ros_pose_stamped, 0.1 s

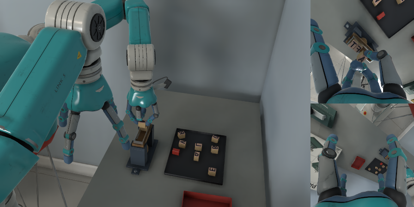R 348 66 323, 0 0 -100, 0 100 0, 126, tips 0 -73 123, 72 0 123, 0 72 123, -72 0 123. L 303 345 132, 0 0 -100, 98 22 0, 18, tips 0 15 123, 99 0 106, 0 -16 123, 17 0 87. Camera 644 -274 704, -35 73 -58, 90 44 0
right_pose: {position: {x: 0.3484, y: 0.0661, z: 0.3234}, orientation: {x: 0.000, y: -1.000, z: 0.000, w: 0.001}}
right_gripper: {position: 0.1261}
right_thumb: {thumb_x: 0.0000, thumb_y: -0.0725, thumb_z: 0.1232}
right_index: {index_x: 0.0724, index_y: 0.0000, index_z: 0.1233}
right_middle: {middle_x: 0.0000, middle_y: 0.0724, middle_z: 0.1233}
right_ring: {ring_x: -0.0724, ring_y: 0.0000, ring_z: 0.1233}
left_pose: {position: {x: 0.3028, y: 0.3447, z: 0.1322}, orientation: {x: 0.625, y: 0.780, z: -0.001, w: 0.000}}
left_gripper: {position: 0.0177}
left_thumb: {thumb_x: 0.0000, thumb_y: 0.0155, thumb_z: 0.1229}
left_index: {index_x: 0.0985, index_y: 0.0000, index_z: 0.1064}
left_middle: {middle_x: 0.0000, middle_y: -0.0156, middle_z: 0.1227}
left_ring: {ring_x: 0.0167, ring_y: 0.0000, ring_z: 0.0869}

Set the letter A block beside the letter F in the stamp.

right_pose: {position: {x: 0.3487, y: 0.0661, z: 0.3233}, orientation: {x: 0.000, y: -1.000, z: 0.000, w: 0.000}}
left_pose: {position: {x: 0.3036, y: 0.3448, z: 0.1305}, orientation: {x: 0.625, y: 0.780, z: 0.002, w: 0.002}}
left_gripper: {position: 0.0029}
left_thumb: {thumb_x: 0.0000, thumb_y: 0.0100, thumb_z: 0.1207}
left_index: {index_x: 0.0978, index_y: 0.0000, index_z: 0.1057}
left_middle: {middle_x: 0.0000, middle_y: -0.0069, middle_z: 0.1185}
left_ring: {ring_x: 0.0166, ring_y: 0.0000, ring_z: 0.0869}
